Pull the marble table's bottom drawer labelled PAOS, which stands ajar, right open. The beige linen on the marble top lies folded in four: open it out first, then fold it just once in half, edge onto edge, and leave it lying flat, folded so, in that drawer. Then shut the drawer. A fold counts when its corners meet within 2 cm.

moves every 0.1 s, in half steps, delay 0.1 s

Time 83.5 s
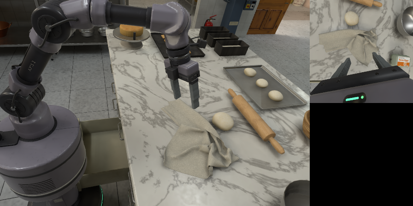C541 R534605380528595490554475419080e436550389

R422438528511524520510
R420438528511524520500
R422436528511524520508
R426438527511522520500
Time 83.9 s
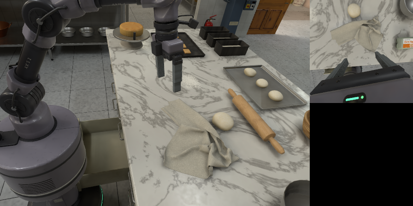C541 R517591386515599493541488409099e431547390

R428444526509520519503
R445458520508516517500
R465474513505512512500
R484490506
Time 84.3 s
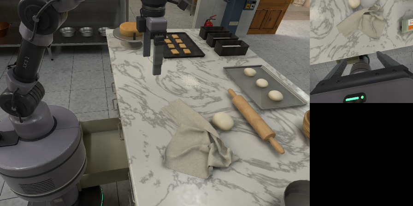C541 R503579391503600499528498404110e430546390

hold
hold
hold
R505512512
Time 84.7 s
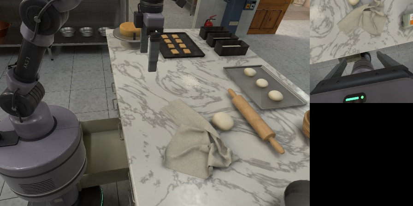C541 R501578392500600500525500403110e430546390

R514528525
R526548540
R533564553
R539572563
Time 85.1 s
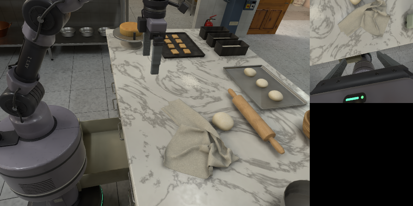C541 R504584397500600499525499403110e431547392

R540576565
R540576565
R540574565
R542576566
